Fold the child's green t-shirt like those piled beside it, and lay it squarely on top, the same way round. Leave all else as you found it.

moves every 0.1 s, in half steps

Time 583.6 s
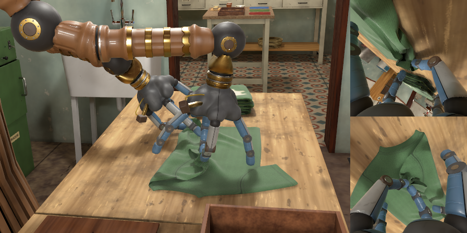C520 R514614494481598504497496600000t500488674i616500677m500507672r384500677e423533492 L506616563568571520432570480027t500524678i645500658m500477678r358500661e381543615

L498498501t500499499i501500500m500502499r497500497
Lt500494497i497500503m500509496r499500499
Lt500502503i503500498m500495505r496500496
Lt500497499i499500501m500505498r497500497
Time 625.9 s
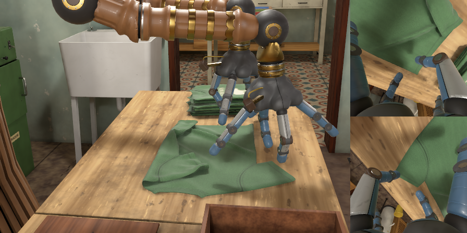C520 R556609489508600498485503599070t500455679i646500658m500544679r354500657e447519491 L543607552499600500409499541055t500538679i646500657m500463679r354500657e447520592

R493494504498482504500 L512506498500508500500
R490494503500484503500 L513506500500508497500
R490496503500486503500 L508506501500506497500
R491498505500488503500 L504504499500506500500
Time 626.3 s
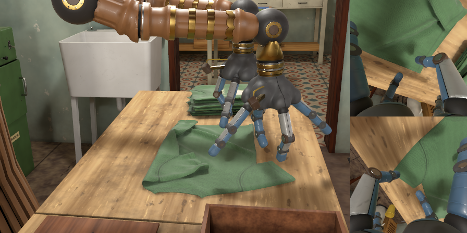C520 R554609490505600499474503596070t500455679i646500658m500544679r354500657e447519490 L546609551500600500411500546055t500538679i646500657m500463679r354500657e450517591

R495496504500492500500
hold
hold
L497498503
hold
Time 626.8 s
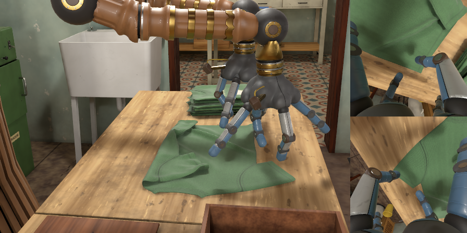C520 R554609490505600499471503596070t500455679i646500658m500544679r354500657e447519490 L546609551499600500412499547055t500538679i646500657m500463679r354500657e451516591

hold
R497496503
L497496503
hold
L497498503
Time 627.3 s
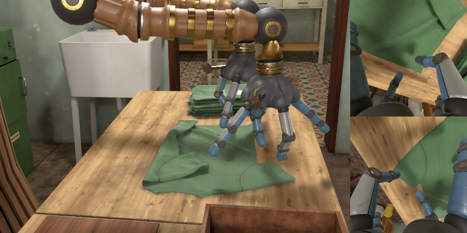C520 R554608490505600499471503596070t500455679i646500658m500544679r354500657e446519490 L546609551499600500412499547055t500538679i646500657m500463679r354500657e451516591

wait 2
R497496500
Re510498497 L497496503e505502493
R497496503e509506498 Le503510495
R497496503e507514499 Le503516497
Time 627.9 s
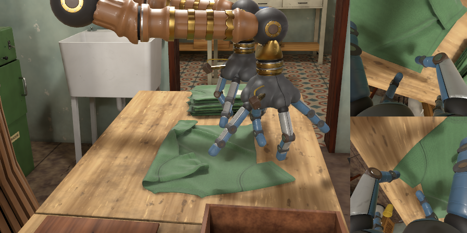C520 R554608490505600499471503596070t500455679i646500658m500544679r354500657e446521490 L546609551499600500412499547055t500538679i646500657m500463679r354500657e450518591

Re507518499 Le507518499
Re507522499 Le504524499
Re507526499 Le504530499
Re509530498 Le504534499
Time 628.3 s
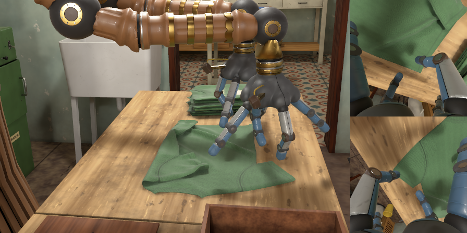C520 R554608490506600499471503596070t500455679i646500658m500544679r354500657e445528489 L546609551500600500412500547055t500538679i646500657m500463679r354500657e449525591

Re509532498 Le506536498
Re510534500 Le507536499
Re510534500 Le508536501
Re512532498 Le509534498
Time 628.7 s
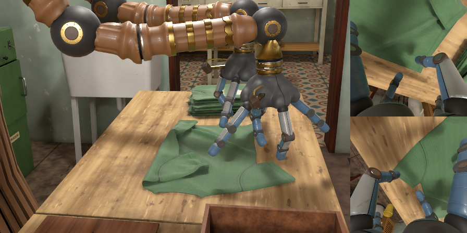C520 R554608490506600499471503596070t500455679i646500658m500544679r354500657e445537489 L546609551500600500412500547055t500538679i646500657m500463679r354500657e449535592

Re512530498 Le510532497
Re513528500 Le510528497
Re513524500 Le510526497
R498498501e514520499 Le510522497
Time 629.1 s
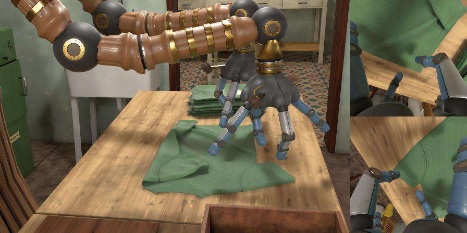C520 R554608490506600499471503596070t500455679i646500658m500544679r354500657e445545489 L546609551500600500412500547055t500538679i646500657m500463679r354500657e449543591

Re512516498 Le509518498
R498500501e512510498 L498500501e509512498
Re510504500 Le509506498
hold
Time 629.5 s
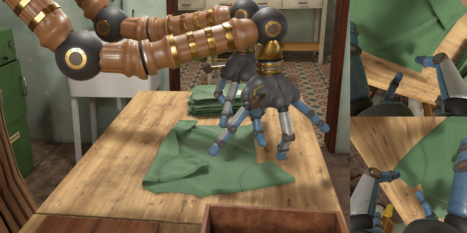C520 R554608490506600499471503596070t500455679i646500658m500544679r354500657e446550488 L546609551500600500412500547055t500538679i646500657m500463679r354500657e449547591

hold
hold
hold
R501506504500500503500 L500506500500502500500t500501500m500499500
R505514506 L504514499500504500500
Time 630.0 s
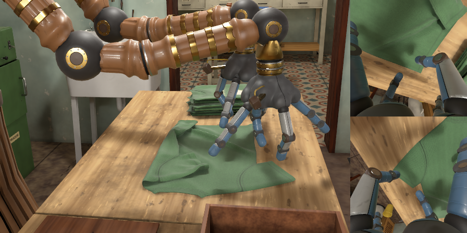C520 R554609490504600499471502596070t500455679i646500658m500544679r354500657e446549489 L546609551500600500412499548055t500538679i646500657m500462679r354500657e450547591

R508518504499500506500 L507518499501504502500t500501500m500499500
R508518504499500506500 L507518499501506502500t500501500m500498500
R508520504499500506500 L507520496501506502500t500501500
R507520505501500507500 L505522496501506502500m500499500
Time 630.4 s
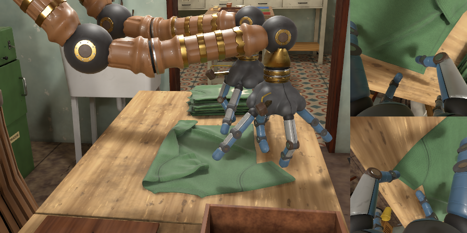C520 R556614491500600499471501596070t500455679i646500658m500544679r354500657e451545489 L548614551498600501414497551058t500539679i646500657m500461679r354500657e453544590

R504520505501502507500 L502520496501506502500
R503518503499502506500 L502518499500506500500
R500518503 L498518501
R498514501 L498518504
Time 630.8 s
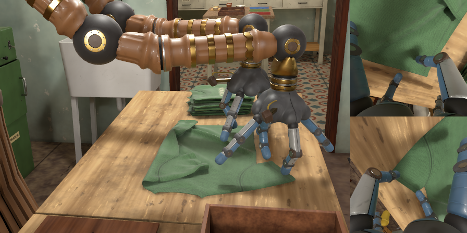C520 R558619491495600499472500596070t500455679i646500658m500544679r354500657e456541490 L549619550497600502416496555059t500539679i646500657m500460679r354500657e454543589

R496512501 L498514501
R498510501 L498510501
R500508500 L498508501
R497506500 L497508503
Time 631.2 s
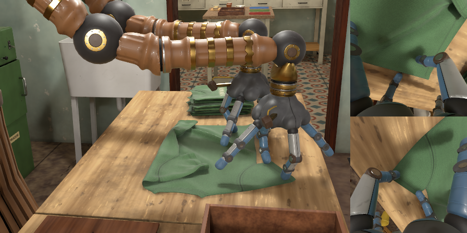C520 R558621491495600499472500596070t500455679i646500658m500544679r354500657e456540490 L549622550497600502416497555058t500539679i646500657m500461679r354500657e454542589

hold
hold
R498502501
Rt500503500m500498500 Lt500498500m500501500
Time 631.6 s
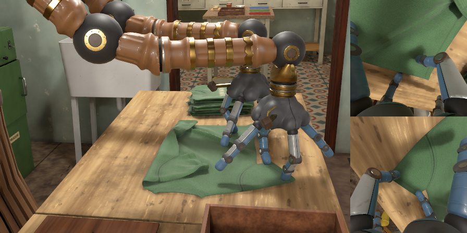C520 R558622491496600499472500596069t500456679i646500658m500544679r354500657e456540490 L549622550498600502416497555058t500539679i646500657m500461678r354500657e454543589

R497500503t500507498i498500501m500490497r502500502 L495504504t500496499i498500502m500505499r501500501
R496500501t500515494i495500504m500478492r507500506 L494504505t500491497i494500505m500513496r504500504
R496500501t500523490i492500506m500468485 L489502506t500484493i492500506m500523490r507500506
R496498501t500521490i492500506m500471485r508500506 Lt500483493i492500506m500524489r509500507
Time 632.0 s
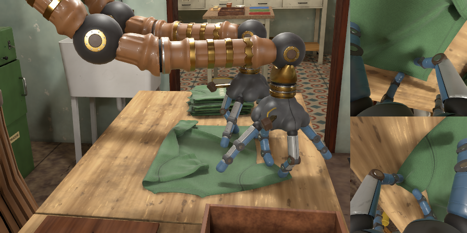C520 R557622491495600499472500596032t500472673i641500661m500523671r359500662e456541490 L549623550497600502416497555035t500529675i641500662m500474674r358500661e454543590

R494496502t500514494i492500506m500481491r508500506 L493496504t500481491i492500506m500526486r508500506
R493496504t500504500i492500505m500495500r508500506 L493496504i492500505m500517491r508500506
Rt500483512i510500492m500526517r490500492 L494498505t500493498i492500505m500508497r508500505
R495498504t500487509i509500493m500517513r491500493 L494498505t500517510i512500491m500478514r489500491
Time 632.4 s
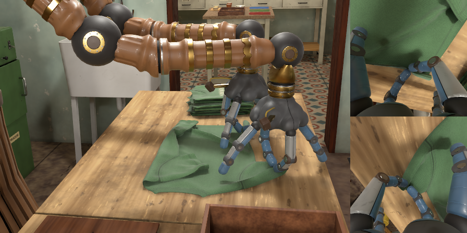C520 R557622491496600499472500596013t500480672i635500666m500513669r364500666e455542490 L548622551497600502416497555000t500514669i631500668m500495664r368500669e453544590

Rt500491506i509500494m500518510r490500491 L494498505t500509507i511500493m500487511r490500493
R494498502t500472507i505500496m500504503 L493498504t500500502i504500498m500496506r496500497
Rt500434502 L493498504t500495499i499500501m500502501r501500501
Rt500444500m500498501 L493498504t500498501i502500498m500498503r498500498
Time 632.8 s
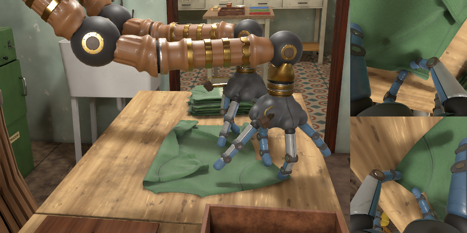C520 R556621492496600498472500596062t500446682i644500659m500528678r355500658e454542490 L546622551497600502416497555014t500518675i640500663m500484674r361500663e451545591

R496508501t500471497m500497501 L494498502t500504502i506500495m500492504r494500494
Rt500503497m500495500 L494498502t500503503i506500495m499495503r494500495
R496502501t500512499m500496500 L494500505t500499500i501500499m499502499r498500498
R493502501t500513500 L494500505t500493497i496500503m499511495r506500505
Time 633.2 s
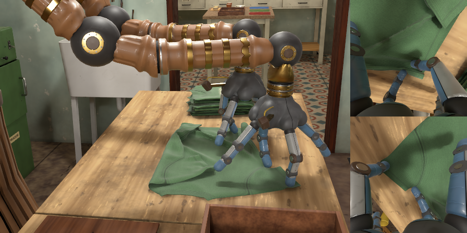C520 R556622492496600499472500596082t500423678i643500661m500524679r355500657e454542490 L546622552498600502416497555021t500521678i645500658m501480677r354500658e450546591

Rt500513500 Lt500488494i492500506m499518490
Rt500512500 Lt500491496i492500506m499513493r508500506
Rt500512500 Lt500497499i492500506m500505498r508500506
Rt500512500 Lt500501501i492500506m500498502r508500506
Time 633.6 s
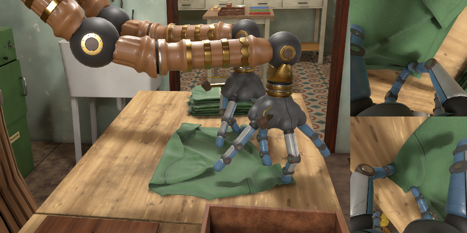C520 R556622492496600498472500596065t500438679i643500661m500523679r354500657e454543490 L545622552497600502416497555000t500512674i636500665m500492671r364500665e450547591

Rt500512500 Lt500503502i492500505m500496503r508500505
Rt500512500 Lt500504503i492500505m500494504r508500505
Rt500512500 Li492500505m500494504r508500504
Rt500512500 Lt500503502i498500501r502500501
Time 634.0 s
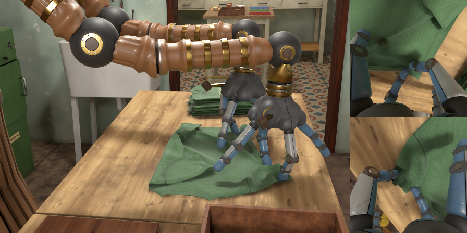C520 R556622492496600498472501596052t500451679i643500661m500523679r354500657e454543490 L545622552497600502416497555007t500515676i627500671m500488675r373500671e450547591

Rt500512500 Li504500498m500496502r496500498
Rt500511500 Li508500495m500496502r492500495
Rt500511500 Lt500502501i509500494r491500494
Rt500511500 Li508500494m500496502r492500494
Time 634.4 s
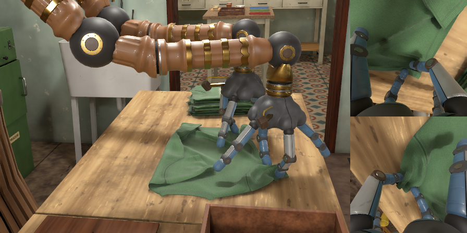C520 R556622492496600498472501596035t500468678i643500661m500523679r354500657e454543490 L545622552497600502416497555011t500517677i632500668m500486676r368500668e450547591

Rt500506500 Li507500495r493500495
Rt500506496i501500499m500484492r501500501 Li506500496r494500496
Rt500514491i498500502m500470483r503500503 Li504500497r495500497
Rt500519488i494500505m500466478r506500505 Li502500498m500496503
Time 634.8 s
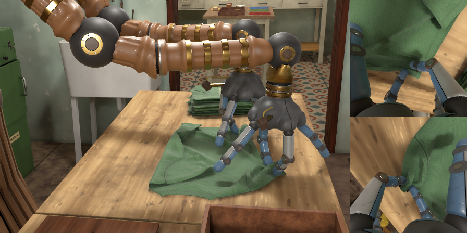C520 R556622492496600498472500596017t500477676i642500661m500514675r355500658e454543490 L545622552497600502416497555012t500518678i640500663m500486676r360500663e450547591

Rt500514492i492500506m500478485r508500506 Li502500498r498500499
Rt500510494i492500506m500485489r508500506
Rt500509495i494500504m500487491r508500506 Lm500496502r498500498
Rt500508496i494500504m500489493r508500505 Li501500499
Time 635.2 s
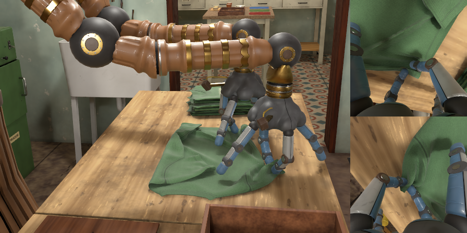C520 R556622492496600499472500596002t500482673i632500669m500503670r365500665e454543490 L545622552497600502416497555013t500518678i642500661m500485677r358500662e450547591

Rt500506498i494500504m500492496r508500505 Li501500499
Rt500503499i494500504m500496499r508500505
Rt500500501m500500502r507500504
Rt500499501i498500501m500502503r507500504
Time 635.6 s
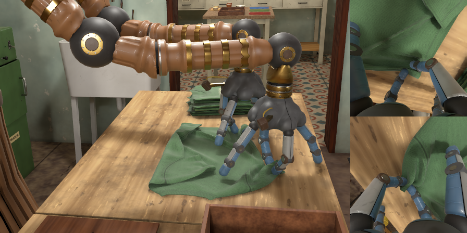C520 R556622492495600499472500596004t500481675i626500673m500504672r375500671e454543490 L545622552497600502416497555013t500518678i643500660m500485676r359500662e450547591

Rt500498502i501500499m500504504r506500503 Li501500500
Rt500497502i503500498m500504503r503500502
Rr498500499
Ri504500497m500502501r493500497
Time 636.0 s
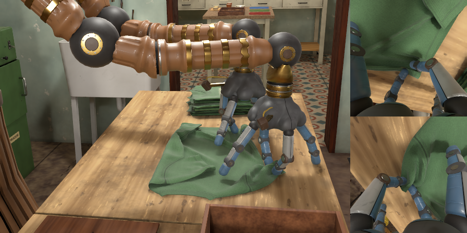C520 R556622492496600499472500596009t500480676i627500672m500509676r379500674e454543490 L545622552497600502416497555013t500518678i644500659m500485676r359500662e450547591

Ri505500496m500502502r490500495 Li500500499
Rt500497502i506500495m500503502r490500494
Ri507500495r491500494 Li500500499
Ri507500495r492500495 L500500500501500504500
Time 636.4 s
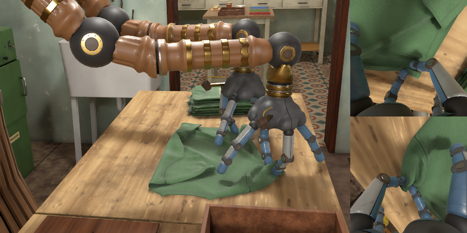C520 R556622492496600499472500596011t500479677i632500668m500510677r368500668e454543490 L545622552497600502416497555013t500518678i643500659m500485676r359500662e450547591

Ri506500496r493500495 L502498496509500514500
Ri505500496r496500497 L502494493515500521500t500501501i500500501r495500496
Ri504500497r496500496 L499490496515500524500t500503501i501500500m500494503
L496488501513500523500i502500499m500493502
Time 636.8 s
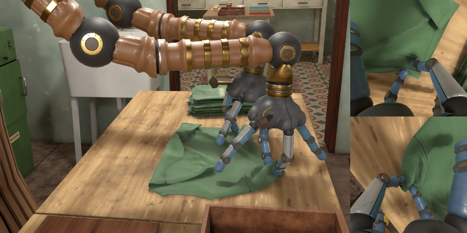C520 R556622492496600499472500596012t500479677i640500662m501511678r362500665e454543490 L545621551483598510418480554015t500519679i644500659m499484677r356500659e462533585

Ri502500498 L491490505t500509500m501488502
Ri502500499r494500495 L486492509t500502500i501500499m501494501
L485496510497500497500t500506500m500492501
L490496510496500493500t500509500m500488501
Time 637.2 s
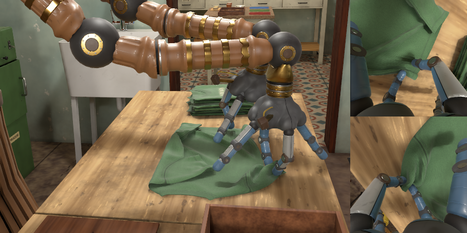C520 R556622492496600499472500596013t500479677i644500660m501511678r359500662e454543490 L544620552479597513419475553030t500525679i644500659m500475679r354500658e463532584

Ri501500499 L490504510490500485500t500510500i502500498
L491508508485500479500i503500497m500493500
Rr498500498 L489512506485500476500m500496500
L491514505487500477500m500496501
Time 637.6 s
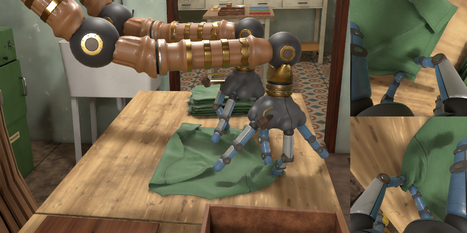C520 R556622492496600499472500596013t500479677i643500660m500511678r358500661e454543490 L543621553493600504417492555047t500535679i643500660m500467678r354500658e450546591

L493510504490500485500i504500496
Lm500495502
Lt500498500i503500497m500498502
Lt500497499i502500498m500503499
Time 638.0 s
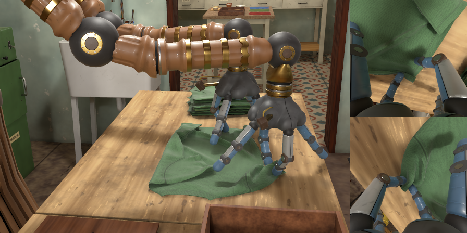C520 R556622492496600499472500596013t500478677i643500660m500511678r359500662e454542490 L542622554500600500416500555047t500534678i643500660m500467678r354500658e445551594

Lt500489495i499500500m500515494r504500503
L498506501t500482492i496500503m500525488r507500506
Lt500485493i494500505r508500506
Lt500494498i494500504m500509496r508500506
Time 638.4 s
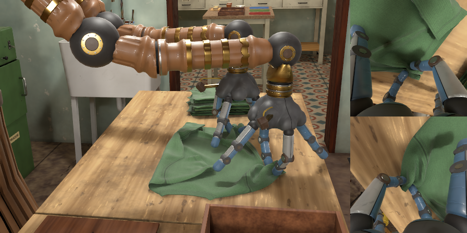C520 R556622492496600499472500596013t500479677i643500660m501511678r359500662e454543490 L542623553500600500416500555009t500517671i635500667m500488668r360500663e445551594

Lt500502502i496500503m500498503r508500506
Lt500505504i496500503m500492506r508500505
Lt500503504i494500504m500493506r508500505
Lt500500503i497500502m500497505r508500505
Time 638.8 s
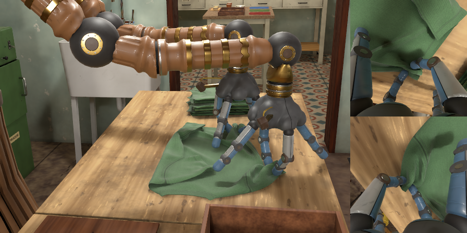C520 R556622492496600499472500596013t500478677i643500660m501511678r359500662e454543490 L542623553500600500416500555017t500520675i630500671m500483673r371500670e445551594

L500498500i500500499r507500504
Lt500501501i506500496m500498502r500499500
L500500500t500504502i511500492m500494503r487500492
Lt500507503i515500488m500491504r481500487
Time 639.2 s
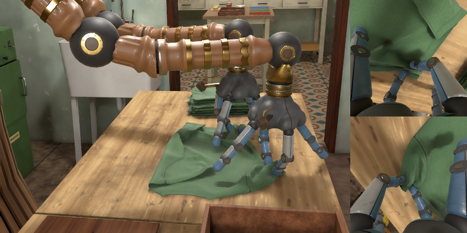C520 R556622492496600499472500596013t500478677i643500660m501511678r359500662e454542490 L543622553500600500416500555015t500518676i633500669m500483675r374500672e446551593

Lt500507503i511500491m500491504r485500489
Lt500507502i510500491m500491503r490500492
L498502501t500503501i506500495m500495502
Lt500502501
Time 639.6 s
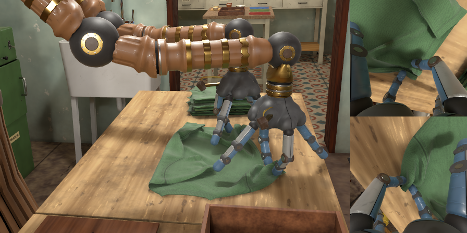C520 R556622492496600499472500596013t500478677i643500660m501511678r359500662e454542490 L543622553500600500416500555027t500524678i644500660m500477677r355500658e446551593

Lt500496499i501500499m500505499r501500500
Lt500491496i496500503m500512494r504500503
Lt500486493i492500506m500520489r506500505
Lt500483490i492500506m500524484r506500505
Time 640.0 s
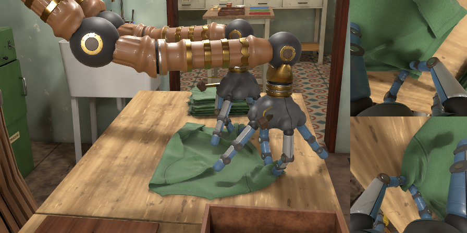C520 R556622492496600499472500596013t500479677i643500660m501511678r359500662e454543490 L543623553500600500416500555007t500515674i641500662m500488672r363500665e446551593

Lt500488493i492500506m500516490r505500504
Lt500493496i492500506m500511494r504500503
Lt500494497i492500505m500509495r504500503
Lt500495498i492500505m500507497r503500502
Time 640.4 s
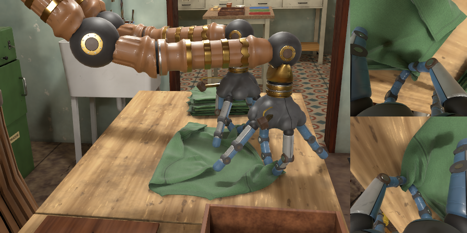C520 R556622492496600499472500596013t500478677i643500660m501511678r359500662e454543490 L543623553500600500416500555001t500513673i631500669m500493670r368500669e446551593

Lt500496499i492500505m500503499r503500502
Lt500499501i492500505m500499502
Lt500501501i492500504m500497503
Lt500502501i495500502m500496503
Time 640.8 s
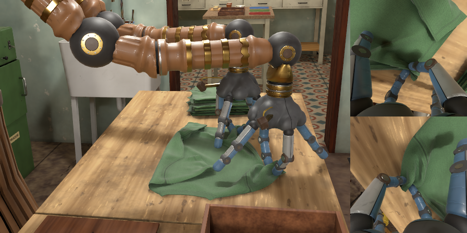C520 R556622492496600499472500596013t500478677i643500660m501511678r359500662e454543490 L543622553500600500416500555003t500513675i621500675m500490673r371500671e446551593

Lt500503502i499500500m500495503r498500498
Lt500503502i506500497m500495503r496500497
Lt500503502i510500495m500496503
Li511500494m500496502
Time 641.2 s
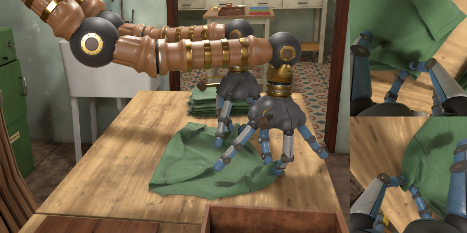C520 R556622492496600499472500596013t500478677i643500660m501511678r359500662e454543490 L543622553500600500416500555009t500515677i624500673m500486676r368500669e446551593

Rr495500496 Lt500501501i510500494m500499501r497500498
Rt500499501i503500497m499503501 Lt500499500i504500497m500501500r499500499
Rt500501501m499505501 Lt500497499m500505498r499500499
Rt500502501 Lt500490494i497500501m500515491r501500500
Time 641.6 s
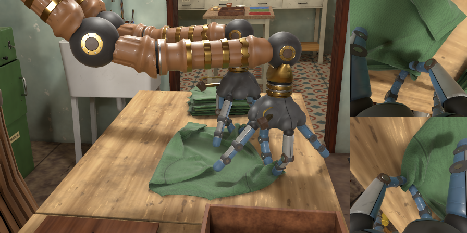C520 R556622492496600498472500596014t500479678i643500661m500512678r355500658e454542490 L543622553500600500416500555007t500514677i632500668m500487676r366500668e446551593

Rt500503501 Lt500483489i494500504m500525483r505500503
Rt500503501m500502501 L498500501t500486491i492500505m500520486r508500505
Rt500503501m500498501 Lt500484490i492500505m500522484r508500505
Rt500504501 Lt500483489i492500504m500524482r508500505
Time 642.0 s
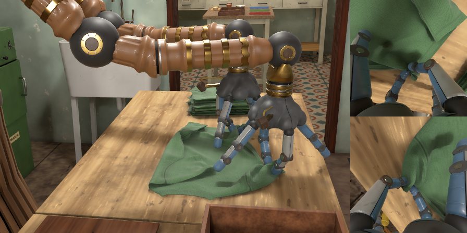C520 R556622492496600498472500596011t500484678i642500661m500514678r354500658e454542490 L543623553500600500416500555000t500511675i624500673m500491674r373500672e446551593

Rt500504500m500496500 Lt500483488i494500503m500525481r507500504
Rt500505500m500495500 Lt500483488i495500502r506500503
Rt500504500m500495500 Li496500502
Rt500504500m500495500 Lr503500501
